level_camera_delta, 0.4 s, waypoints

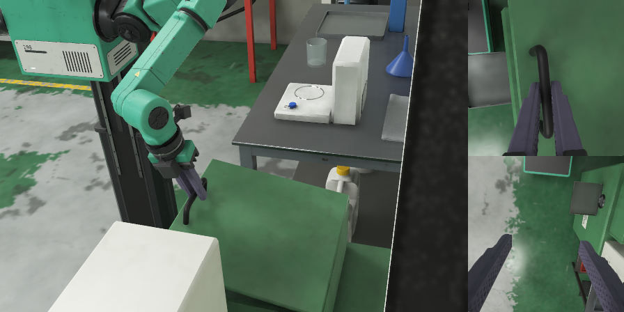R -512 292 978, 0 100 0, 95 0 -31, 80. L -126 655 844, 25 95 20, 94 -18 -31, 12. Camera 1669, -4 56 83, 100 8 0

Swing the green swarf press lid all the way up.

R499500500500500500500 L544410485494500479488
